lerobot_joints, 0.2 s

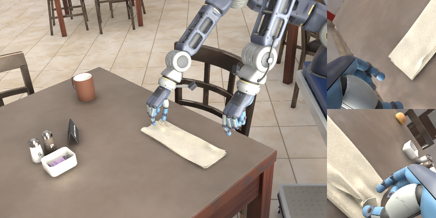R joints 16 65 41 85 -31 10 -22, 818 44 786, 5 6 -100, 68 73 8, 17, tips 13 19 104, 13 60 105, 6 37 60, -8 33 55. L joints -30 24 -42 139 24 0 12, 569 211 866, -13 -11 -99, -72 -67 17, 28, tips 13 -11 104, 13 -68 105, 5 -36 62, -9 -33 55. Torso joints 483. Camera 656 1148 1501, 11 -85 -52, -99 -8 -8
{"right_j1.pos": 16.3, "right_j2.pos": 64.5, "right_j3.pos": 41.2, "right_j4.pos": 84.9, "right_j5.pos": -31.4, "right_j6.pos": 9.5, "right_j7.pos": -22.3, "right_grip.pos": 21, "right_thumb_x.pos": 13.1, "right_thumb_y.pos": 18.7, "right_thumb_z.pos": 104.5, "right_index_x.pos": 12.9, "right_index_y.pos": 60.0, "right_index_z.pos": 104.9, "right_middle_x.pos": 5.6, "right_middle_y.pos": 36.9, "right_middle_z.pos": 59.8, "right_ring_x.pos": -8.2, "right_ring_y.pos": 33.5, "right_ring_z.pos": 55.1, "left_j1.pos": -29.8, "left_j2.pos": 24.3, "left_j3.pos": -41.6, "left_j4.pos": 138.8, "left_j5.pos": 24.3, "left_j6.pos": 0.1, "left_j7.pos": 12.3, "left_grip.pos": 35, "left_thumb_x.pos": 12.7, "left_thumb_y.pos": -11.3, "left_thumb_z.pos": 104.3, "left_index_x.pos": 12.9, "left_index_y.pos": -67.9, "left_index_z.pos": 105.2, "left_middle_x.pos": 5.4, "left_middle_y.pos": -36.4, "left_middle_z.pos": 62.2, "left_ring_x.pos": -8.7, "left_ring_y.pos": -33.3, "left_ring_z.pos": 55.0, "t1.pos": 482.6}

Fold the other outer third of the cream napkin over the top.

{"right_j1.pos": 11.0, "right_j2.pos": 63.5, "right_j3.pos": 37.6, "right_j4.pos": 79.3, "right_j5.pos": -30.2, "right_j6.pos": 18.9, "right_j7.pos": -19.9, "right_grip.pos": 23, "right_thumb_x.pos": 13.2, "right_thumb_y.pos": 17.6, "right_thumb_z.pos": 104.4, "right_index_x.pos": 12.8, "right_index_y.pos": 61.1, "right_index_z.pos": 104.7, "right_middle_x.pos": 5.6, "right_middle_y.pos": 36.9, "right_middle_z.pos": 62.8, "right_ring_x.pos": -8.2, "right_ring_y.pos": 33.4, "right_ring_z.pos": 55.2, "left_j1.pos": -29.7, "left_j2.pos": 24.3, "left_j3.pos": -41.6, "left_j4.pos": 138.8, "left_j5.pos": 24.3, "left_j6.pos": 0.1, "left_j7.pos": 12.3, "left_grip.pos": 35, "left_thumb_x.pos": 12.7, "left_thumb_y.pos": -11.1, "left_thumb_z.pos": 104.3, "left_index_x.pos": 12.9, "left_index_y.pos": -68.0, "left_index_z.pos": 105.3, "left_middle_x.pos": 4.7, "left_middle_y.pos": -36.5, "left_middle_z.pos": 62.4, "left_ring_x.pos": -8.7, "left_ring_y.pos": -33.3, "left_ring_z.pos": 55.1, "t1.pos": 482.5}
